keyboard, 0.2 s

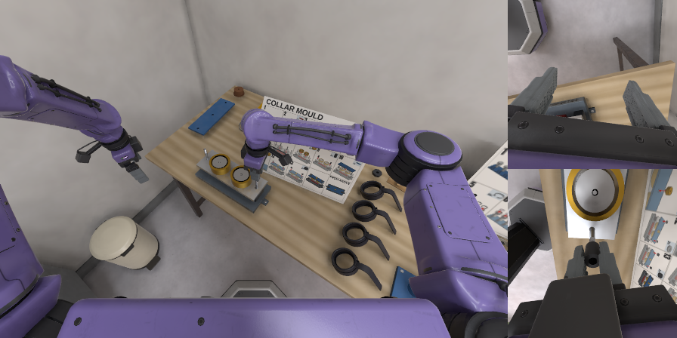R 10 543 362, 0 100 -1, 35 1 94, 21. L -380 531 378, 0 100 1, -52 0 85, 92. Base. Head 0 55. Camera 1513, 0 82 57, 100 0 0

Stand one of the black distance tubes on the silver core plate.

R> f2 x21
